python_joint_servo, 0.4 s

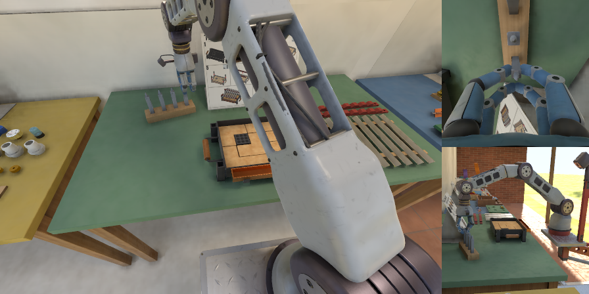R joints -18 51 60 0 69 4, 983 225 102, 0 0 -100, 97 24 0, 9, tips 18 -11 146, 18 14 145, -18 4 145, -18 -5 145. Torso joints 355. Base. Camera 308 179 503, 65 -9 -76, -14 -99 0
arm.servo_j([-0.319, 0.887, 1.054, -0.001, 1.205, 0.073])
arm.gripper.move(0.009)
arm.move_thumb(0.018, -0.011, 0.146)
arm.move_index(0.018, 0.014, 0.145)
arm.move_middle(-0.018, 0.004, 0.145)
arm.move_ring(-0.018, -0.005, 0.145)
torso.move(0.355)
base.move(0.000, 0.000, 0.000)

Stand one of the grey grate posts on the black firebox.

arm.servo_j([-0.319, 0.868, 1.032, -0.001, 1.245, 0.073])
arm.gripper.move(0.000)
arm.move_thumb(0.018, 0.015, 0.130)
arm.move_index(0.018, -0.024, 0.122)
arm.move_middle(-0.018, -0.032, 0.118)
arm.move_ring(-0.018, 0.030, 0.119)
